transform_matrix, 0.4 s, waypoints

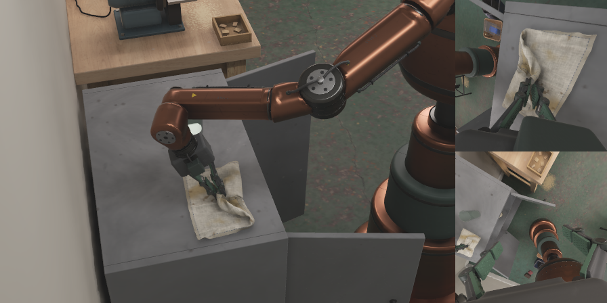R 502 94 1326, 0 0 -100, 0 -100 0, 138. L 396 685 933, -28 -29 -92, 65 65 -40, 7. Camera -310 1710 2177, 41 -62 -67, -85 -53 -3
right matrix: 1.000 -0.001 -0.002 0.502 -0.001 -1.000 0.000 0.094 -0.002 0.000 -1.000 1.326; gripper: 0.138
left matrix: -0.712 0.645 -0.278 0.396 0.702 0.650 -0.290 0.685 -0.006 -0.401 -0.916 0.933; gripper: 0.007

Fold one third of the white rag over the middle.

right matrix: 1.000 0.000 -0.002 0.502 0.000 -1.000 0.001 0.094 -0.002 -0.001 -1.000 1.326
left matrix: -0.712 0.642 -0.285 0.397 0.702 0.652 -0.287 0.685 0.002 -0.405 -0.915 0.932; gripper: 0.020
